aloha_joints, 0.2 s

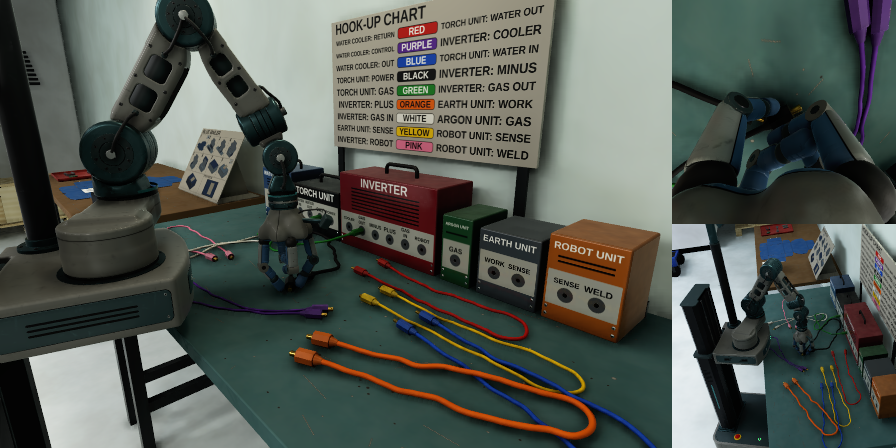R joints -80 92 25 131 4 23 170, 372 78 19, 0 -7 -100, -100 7 0, 20, tips 0 -21 158, -13 0 126, 0 18 158, 24 0 96. Torso joints 594. Base. Camera 138 -742 391, 37 88 -28, 92 -39 -2
[-1.396, 1.608, 0.441, 2.288, 0.078, 0.401, 2.965, 0.12, 0.000, -0.021, 0.158, -0.013, 0.000, 0.126, 0.000, 0.018, 0.158, 0.024, 0.000, 0.096, 0.594, 0.000, 0.000, 0.000]

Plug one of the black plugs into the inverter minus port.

[-1.398, 1.609, 0.442, 2.289, 0.078, 0.396, 2.966, 0.02, 0.000, -0.015, 0.154, -0.013, 0.000, 0.125, 0.000, 0.014, 0.156, 0.023, 0.000, 0.098, 0.594, 0.000, 0.000, 0.000]
